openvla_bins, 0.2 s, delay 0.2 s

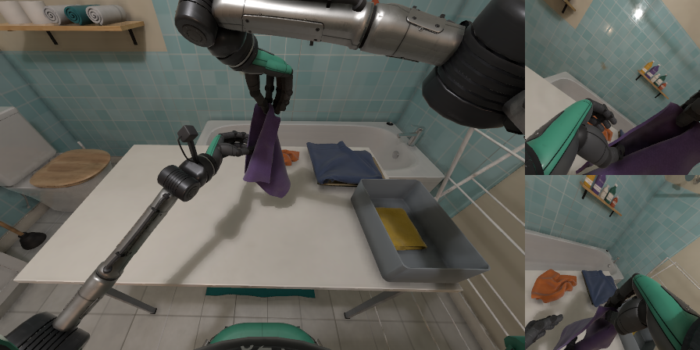R 15 -161 424, 13 61 78, 73 -59 34, 0, tips 13 37 123, 21 49 125, 6 53 127, -13 47 121, -28 49 109. L -36 -89 511, 89 -14 42, 41 63 -65, 38, tips 15 -20 124, 21 -74 125, 4 -74 125, -12 -74 122, -28 -76 109. Base. Head 0 41. Camera 573, 0 -71 -70

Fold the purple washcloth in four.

128 128 128 128 128 128 0 128 128 128 128 128 128 128 128 128 128 128 128 128 128 128 127 134 134 125 123 131 102 128 128 128 128 128 128 128 128 128 128 128 128 128 128 128 128 128 128 128 128
